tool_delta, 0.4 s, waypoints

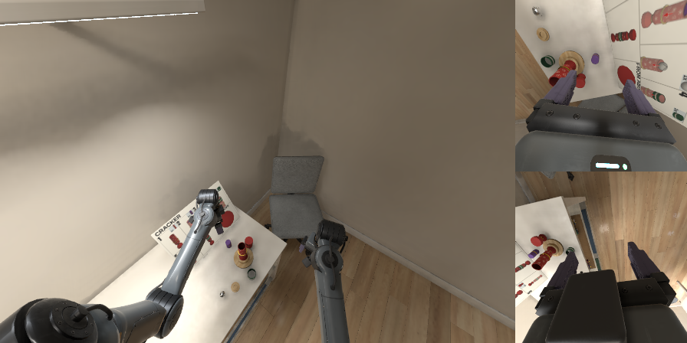R 220 707 231, 0 100 0, 78 0 -62, 94. L -196 769 404, 0 100 0, -46 0 89, 85. Base. Camera 1027, 0 71 70, 100 0 0

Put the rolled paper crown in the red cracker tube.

R500500500 L495496516500500531492
